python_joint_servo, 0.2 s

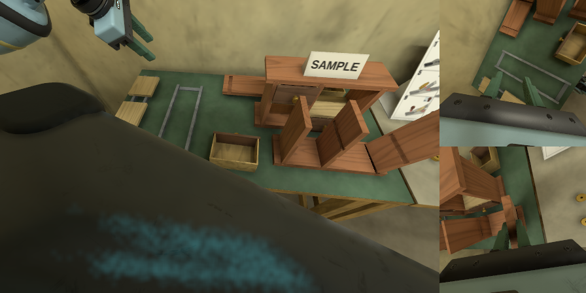R joints 82 42 -38 65 -99 90 -5, 628 -354 201, 27 44 -86, 35 -87 -34, 16. L joints 62 82 -20 125 -95 87 -17, 428 397 304, 52 -9 -85, -72 -58 -38, 44. Torso joints 478. Base. Head 28 58. Camera 124 32 535, 47 25 -85, 47 -88 0
right.servo_j([1.430, 0.741, -0.667, 1.139, -1.731, 1.576, -0.080])
right.gripper.move(0.016)
left.servo_j([1.076, 1.436, -0.342, 2.189, -1.663, 1.513, -0.297])
left.gripper.move(0.044)
torso.move(0.478)
base.move(0.000, 0.000, 0.000)
head.move(0.489, 1.013)

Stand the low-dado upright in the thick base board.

right.servo_j([1.420, 0.742, -0.667, 1.143, -1.729, 1.567, -0.081])
right.gripper.move(0.001)
left.servo_j([1.075, 1.437, -0.342, 2.189, -1.662, 1.512, -0.298])
head.move(0.492, 1.012)
